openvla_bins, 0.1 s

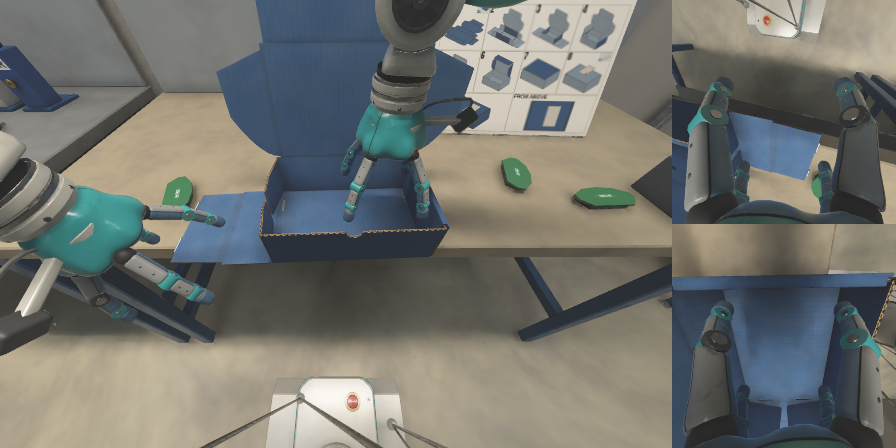R 69 -54 349, 0 65 76, -69 56 -47, 126, tips 0 -73 123, 72 0 123, 0 73 123, -73 0 123. L -206 51 286, 22 49 85, -58 76 -29, 126, tips 0 73 123, 73 0 123, 0 -72 123, -72 0 123. Base. Head 0 50. Camera 1108, 0 -64 -77

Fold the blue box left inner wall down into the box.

128 132 132 128 128 128 255 128 128 128 128 128 128 128 128 128 128 128 128 121 135 130 132 131 122 255 128 128 128 128 128 128 128 128 128 128 128 128 128 128 128 128 128
